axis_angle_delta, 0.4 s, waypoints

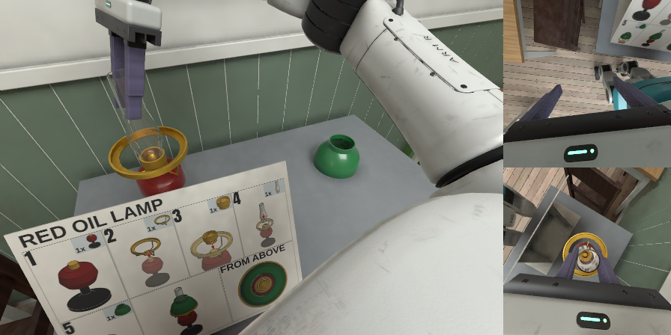R 571 -96 1132, -3 34 -94, 99 10 1, 41. L 210 307 1133, 0 0 -100, 0 -100 0, 128. Base. Head -37 45. Camera 134 -49 1352, 57 -42 -71, -60 -80 0

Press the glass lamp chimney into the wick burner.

right position: 0.1 -0.1 0.0; rotation: -0.78 -0.62 -0.02 0.3; gripper: 6.5
left position: 0.1 0.0 0.0
base: 0.0 0.0 0.0
